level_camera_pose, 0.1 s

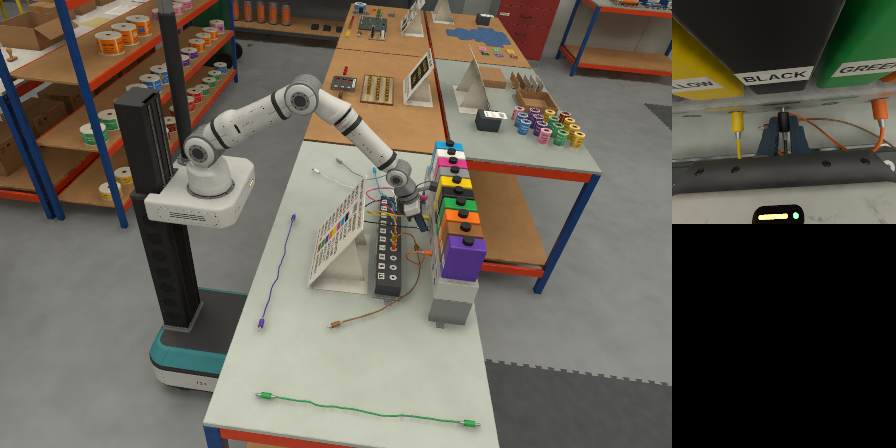R 355 929 1183, 49 87 -6, -12 0 -99, 13. Base. Camera 1066, 4 62 78, 100 -7 0
R589732546549587494488500401013 B500500500

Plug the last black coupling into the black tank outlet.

R590732546550586494488500401000
